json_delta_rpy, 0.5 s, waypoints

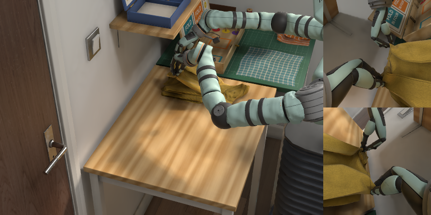R 716 -111 107, 27 3 -96, 57 80 19, 0, tips 10 33 106, 15 42 105, 5 43 106. L 676 14 111, 27 3 -96, -88 41 -23, 0, tips 13 -33 106, 18 -44 106, 2 -39 106. Base. Camera -100 1563 1268, 38 -69 -61, -88 -47 -1

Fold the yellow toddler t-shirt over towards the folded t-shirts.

{"right": {"position": {"x": 11.6, "y": 2.2, "z": -21.8}, "rotation": {"roll": -0.6, "pitch": 1.1, "yaw": 2.1}, "thumb": {"thumb_x": 5.0, "thumb_y": 24.7, "thumb_z": -10.2}, "index": {"index_x": 1.1, "index_y": -14.5, "index_z": -6.4}, "middle": {"middle_x": -0.7, "middle_y": -6.7, "middle_z": -3.8}}, "left": {"position": {"x": -1.3, "y": 1.3, "z": -22.2}, "rotation": {"roll": -0.4, "pitch": 0.7, "yaw": 2.8}, "thumb": {"thumb_x": 2.9, "thumb_y": -24.6, "thumb_z": -10.7}, "index": {"index_x": -1.5, "index_y": 17.3, "index_z": -7.8}, "middle": {"middle_x": 1.8, "middle_y": 7.5, "middle_z": -4.3}}, "base": {"forward": 0.0, "left": -0.2, "turn_left": 0.0}}
